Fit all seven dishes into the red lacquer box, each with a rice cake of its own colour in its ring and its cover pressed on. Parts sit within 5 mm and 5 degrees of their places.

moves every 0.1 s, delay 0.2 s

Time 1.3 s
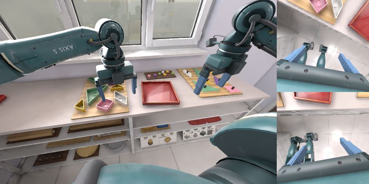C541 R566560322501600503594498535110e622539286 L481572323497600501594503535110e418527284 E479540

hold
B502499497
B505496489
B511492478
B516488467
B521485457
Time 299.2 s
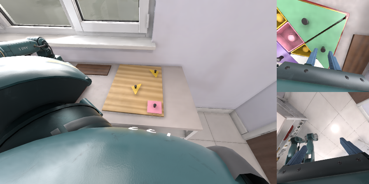C550 R613557217503600500575498434110e608536151 L378615373497600498522503598036e388538302 E540550

L499502500
L499504500
L500507501
L500510501
L499512500
L499511500
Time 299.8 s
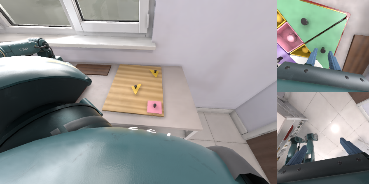C550 R613557217503600500575498434110e608536151 L378617373497600498522503598036e388538303 E540550

L499508500
L499504500
L499502499
hold
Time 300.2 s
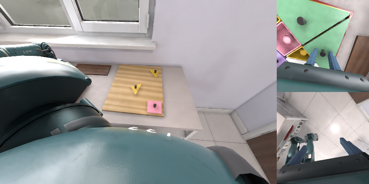C550 R613557217503600500575498434110e608536150 L377622373497600498522503598036e389539304 E540550

L500500500
hold
L500500500500500500464
hold
hold
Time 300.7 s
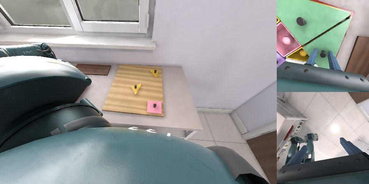C550 R613557217503600500575498434110e608536151 L377622373497600498522503598035e389539304 E540550

hold
hold
hold
hold
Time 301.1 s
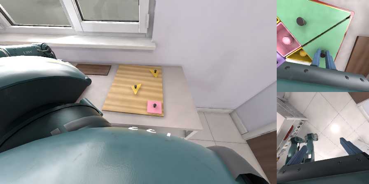C550 R613557217503600500575498434110e608536151 L377622373497600498522503598017e389539304 E540550

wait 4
L500500501
hold
L499499501
hold
L499499501
hold
hold
hold
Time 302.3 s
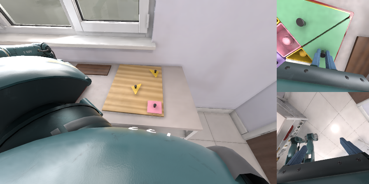C550 R613557217503600500575498434110e608536150 L377622373497600498522503597017e389539305 E540550

L499499500
hold
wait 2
L500499500500500500519
hold
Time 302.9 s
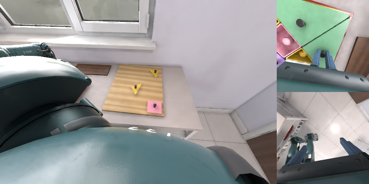C550 R613557217503600500575498434110e608536150 L376622373497600498522503597017e389539305 E540550

hold
hold
hold
hold
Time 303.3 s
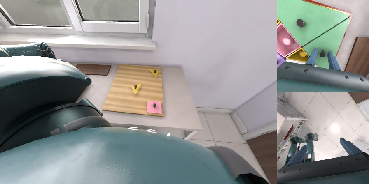C550 R613557217503600500575498434110e608536151 L376622373497600498522503597036e389539305 E540550

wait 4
L500497500
L500493500
L500489499
L500486499e497501494
L500482499
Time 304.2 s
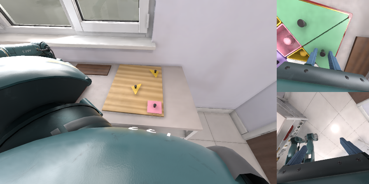C550 R613557217503600500575498434110e608536150 L376619373497600498522503597036e388538303 E540550

L501481500
L509485500
L519491500
L529496498500501500500
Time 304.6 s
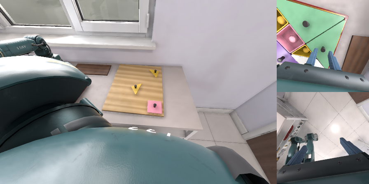C550 R613557217503600500575498434110e609536151 L377612373497600498522503597036e387537301 E540550

L537499497500502500500
L541501497500502500500e499501499
L542502497500502500500
L542502498500502499500
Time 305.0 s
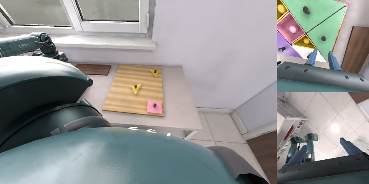C550 R613557217503600500575498434110e608536151 L391610372497600498524503597036e387537299 E540550

L543501498
L543501498499502500500
L542501497500502500500
L543501497500502499500
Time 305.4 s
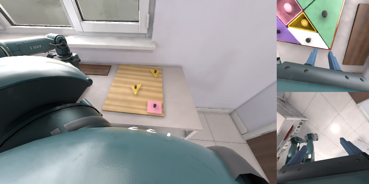C550 R613558217503600500575498434110e608536150 L409611371497600498526503596036e388537302 E540550

L542502496500502500500e506505513
L542503496500502500500
L544503496
L543502497500502499500
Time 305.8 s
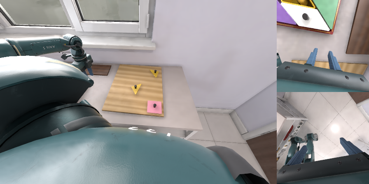C550 R613557217503600500575498434110e608536151 L426611370497600498529503596036e390537306 E540550

L542500498
L541501498500502500500
L541503496500502500500
L541503496499502500500
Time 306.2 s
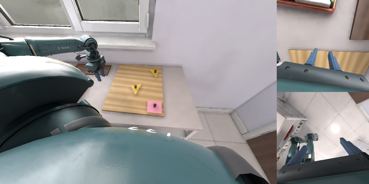C550 R613557217503600500575498434110e609536151 L447612368497600498532503595036e396539317 E540550

L540503496
L542504497500502500500
L544503498
L544502497500502499500
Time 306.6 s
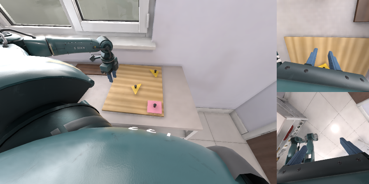C550 R613557217503600500575498434110e609536151 L465614367496600497534504594036e405541327 E540550

L542502497500502499500e528502522
L538504498500502500500
L532506499
L524511499
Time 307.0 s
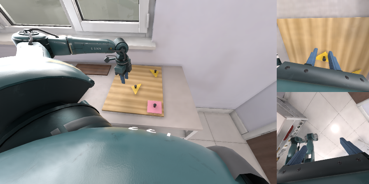C550 R613557217503600500575498434110e609536151 L484615366497600498537503593036e418543337 E540550

L516513500
L511516500
L508516500
L506511500
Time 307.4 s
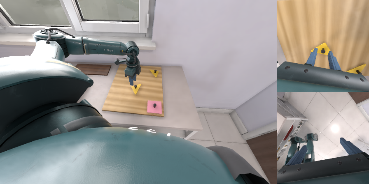C550 R613557217503600500575498434110e608536151 L493620365496600498538504593036e425545341 E540550

L504506499
hold
hold
hold
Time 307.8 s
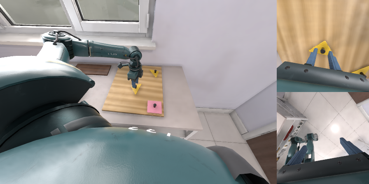C550 R613557217503600500575498434110e608536151 L496624365497600498538504593036e427547342 E540550

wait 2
L500502500
L499504500
L499506500
L500509500
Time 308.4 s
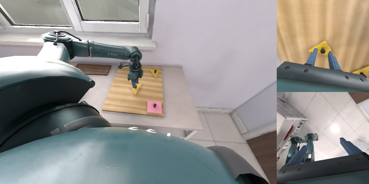C550 R613557217503600500575498434110e608536151 L496625365497600498538503593036e427547342 E540550

L500510499
L500510499
L501507500
L501504501
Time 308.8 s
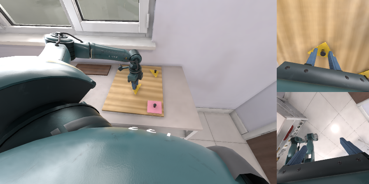C550 R613557217503600500575498434110e608536151 L496629365497600498538503593036e428548342 E540550

hold
hold
hold
L500500500500500500464
hold
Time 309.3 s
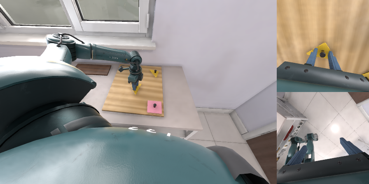C550 R613557217503600500575498434110e608536151 L496630365497600498538503593036e428549342 E540550

hold
hold
hold
hold
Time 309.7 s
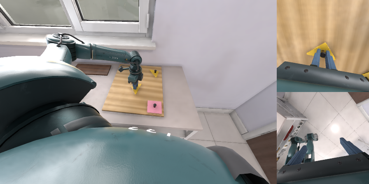C550 R613557217503600500575498434110e608536151 L496630365497600498538503593016e428549342 E540550

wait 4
L500498500
L500494499
L499490499
L498487500
L497484500
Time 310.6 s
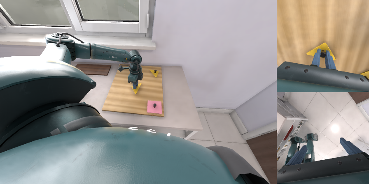C550 R613557217503600500575498434110e608536151 L496628365497600498538503593016e428548342 E540550

L495481499
L487483498
L479486497500499500500
L472489497
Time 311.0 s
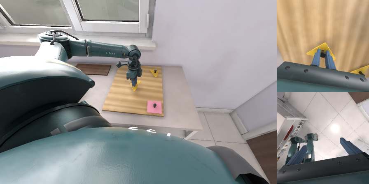C550 R613557217503600500575498434110e608536151 L492620365497600498538503593016e423545340 E540550

L468490496500499500500
L465490496500498500500
L463490495
L463492496500499501500
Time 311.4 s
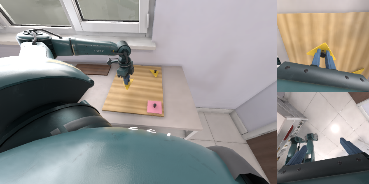C550 R613557217503600500575498434110e608536151 L479615363497600498535503593016e411542332 E540550

L463493497500498501500
L463494497499498500500
L461494497499498500500
L461495496500498500500
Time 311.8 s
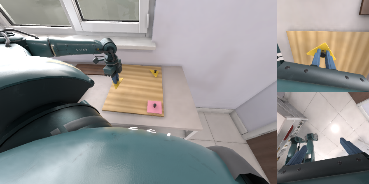C550 R613557217503600500575498434110e608536151 L462612361497600498533503594016e400540322 E540550

L462497496e481497473
L463498496500499500500e483499473
L462498496500498500500
L461498496500498500500
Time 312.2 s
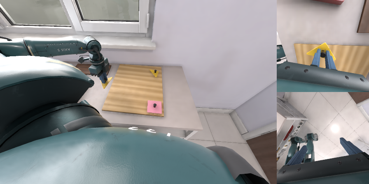C550 R613557217503600500575498434110e609536151 L445610360497600498531503595016e391538309 E540550

L459499496500498501500
L459500497500498501500
L457500497e491499475
L459499497500498500500
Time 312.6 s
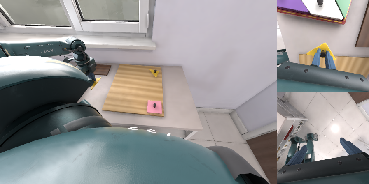C550 R613557217503600500575498434110e609536151 L430610358497600498529503596016e387536300 E540550

L461498497
L462498497500498500500
L462499496
L461501494500498501500e497501485
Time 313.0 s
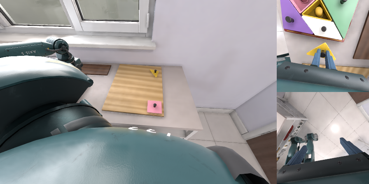C550 R613557217503600500575498434110e609536151 L410609357497600498526503597016e384534289 E540550

Re499497499 L463502494
L463502495500498500500
L463502497
L469502499500499500500e499504496
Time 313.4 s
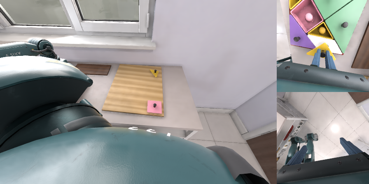C550 R613557217503600500575498434110e608536151 L393610354497600498523503597016e382534283 E540550

Re500500500 L476502499500499501500
L484505499
L491507500
L497509501
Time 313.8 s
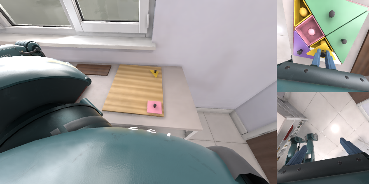C550 R613557217503600500575498434110e608536150 L382612354497600498522503598016e382536281 E540550

L499511500
L500510500
L500509500
L500508500
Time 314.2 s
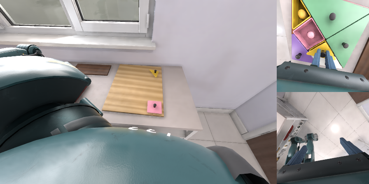C550 R613557217503600500575498434110e608536150 L381616354497600498522503597016e382537282 E540550

L500506500
L500504500
L500502499
hold
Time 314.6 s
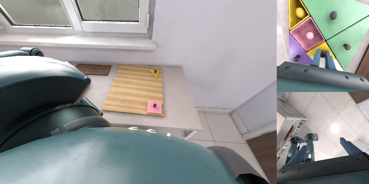C550 R613557217503600500575498434110e608536150 L381619354497600498522503598016e382537283 E540550

L499500499
hold
hold
L500500500
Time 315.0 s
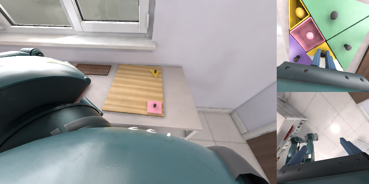C550 R613557217503600500575498434110e608536150 L381619354497600498522503598016e382537283 E540550

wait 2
L500501501
L501501501
L501502501
L500502501
L500502501
L500502501
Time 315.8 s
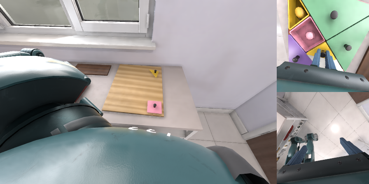C550 R613557217503600500575498434110e608536151 L381620354497600498522503598016e382537284 E540550

hold
hold
hold
hold
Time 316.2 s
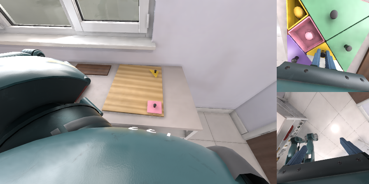C550 R613557217503600500575498434110e608536150 L381620354497600498522503598016e383538284 E540550

hold
hold
L501500499
hold
L500501500
L500501500
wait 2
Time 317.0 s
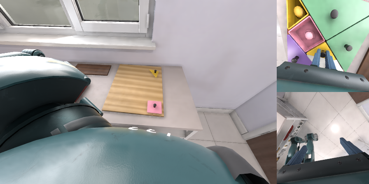C550 R613557217503600500575498434110e608536151 L381621354497600498522503598016e383538284 E540550

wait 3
L501501500
hold
L500502500
L500502500
L500503500
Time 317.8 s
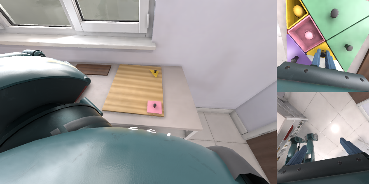C550 R613557217503600500575498434110e608536150 L382621354497600498522503598016e383538284 E540550

L499503500
L499504500
L499505500
L499507500500499500500
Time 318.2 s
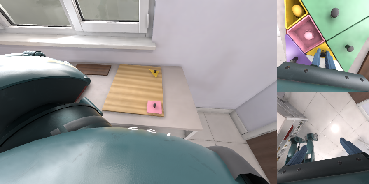C550 R613557217503600500575498434110e608536151 L381622354497600498522503598016e383538285 E540550

L499508500
L499510500
L499512500
L499514499
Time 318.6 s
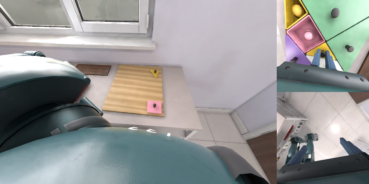C550 R613558217503600501575498434110e608536151 L381622355497600498521503598016e382538285 E540550

L500515499
L500515499
hold
hold
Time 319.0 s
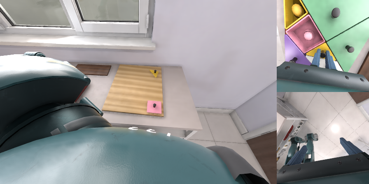C550 R613558217503600501575498434110e608536151 L381623355497600498521502598016e382538286 E540550

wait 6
L500513499
L500511499
L500509499
L500507499
L500505500
L500502500e500504499
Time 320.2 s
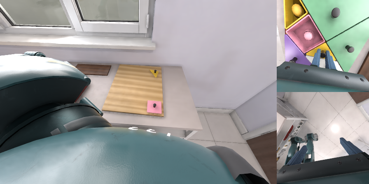C550 R613557217503600500575498434110e608536151 L381623354497600498521502598016e382538285 E540550

Re500500500 L500500500
L501498499
L501496499
L500495500
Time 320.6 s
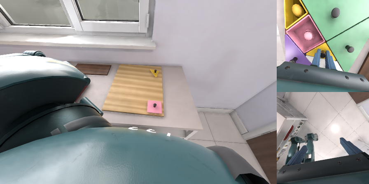C550 R613557217503600500575498434110e609536151 L382622354497600498521503598016e383538284 E540550

L500496500
hold
hold
hold
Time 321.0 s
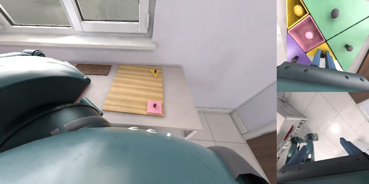C550 R613557217503600500575498434110e609536151 L382621354497600498521503598016e383538284 E540550

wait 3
L500501500
L500502500
L500503500
L499503500
L499502501
L499502501
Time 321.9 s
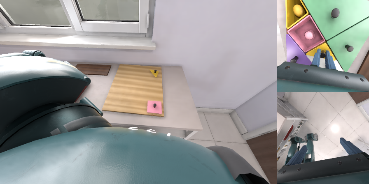C550 R613557217503600500575498434110e609536151 L382622354497600498521503598016e383538284 E540550

hold
hold
L501500499
hold
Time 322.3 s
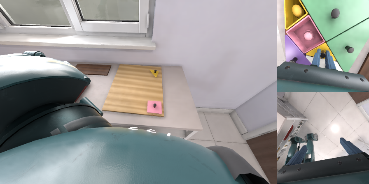C550 R613557217503600500575498434110e609536151 L381622354497600498521503598016e383538285 E540550

hold
hold
L500499500500500500520
hold
L500499500
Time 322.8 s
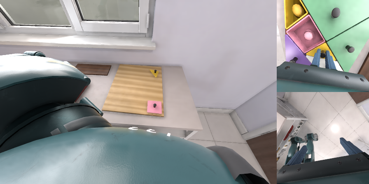C550 R613557217503600500575498434110e608536151 L382622354497600498521503598016e383538284 E540550

hold
hold
L500497500
L500494501
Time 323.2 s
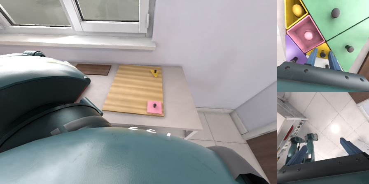C550 R613557217503600500575498434110e608536151 L382622354497600498521503598036e383538284 E540550

L501490500
L502486500
L502483500e499499495
Re500500500 L503483500
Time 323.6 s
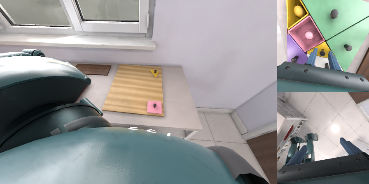C550 R613557217503600500575498434110e608536151 L382619354497600498521503598036e382536283 E540550

L508486498
L516490497
L528495495
L537499493
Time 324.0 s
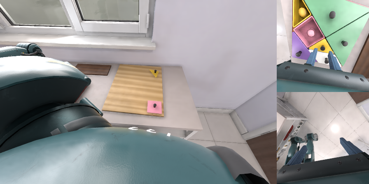C550 R613557217503600500575498434110e609536151 L385612353497600498521503598036e382536281 E540550

L540500493500499499500
L539500493
L538501493500499500500e501501505
Re500500500 L540501493e501503507
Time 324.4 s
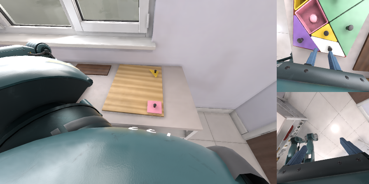C550 R613557217503600500575498434110e608536151 L398611351497600498521503598036e382534281 E540550

L541500494e501502510
Re499497499 L540499493499499499500e502500513
L540501492e503501515
L542502491500499500500e503503516
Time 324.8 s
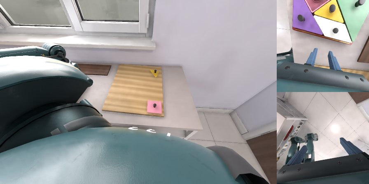C550 R613558217503600500575498434110e608536150 L418612348497600498519503598036e383535285 E540550

Re499498499 L543501491
L543501491
L542503492500499499500
L543503492
